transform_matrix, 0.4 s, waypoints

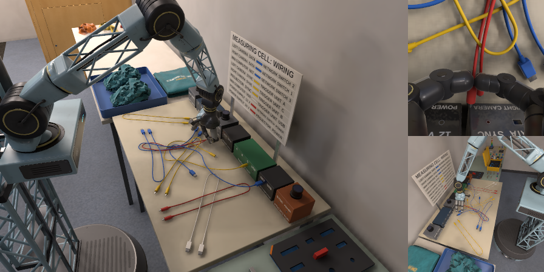R 694 223 30, -2 8 -100, -26 96 9, 0, tips 0 -15 158, 30 102 174, 0 8 158, -30 97 175. Base. Camera 413 -843 909, 19 76 -62, 97 -23 1
matrix: -0.967 -0.255 -0.017 0.694 -0.256 0.963 0.084 0.223 -0.005 0.086 -0.996 0.030; gripper: 0.000; thumb: 0.000 -0.015 0.158; index: 0.030 0.102 0.174; middle: 0.000 0.008 0.158; ring: -0.030 0.097 0.175
base: 0.000 0.000 0.000

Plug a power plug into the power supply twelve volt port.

matrix: -0.967 -0.255 -0.019 0.694 -0.256 0.963 0.084 0.222 -0.003 0.086 -0.996 0.033; thumb: 0.000 -0.008 0.154; index: 0.030 0.108 0.170; middle: 0.000 -0.001 0.154; ring: -0.030 0.096 0.176
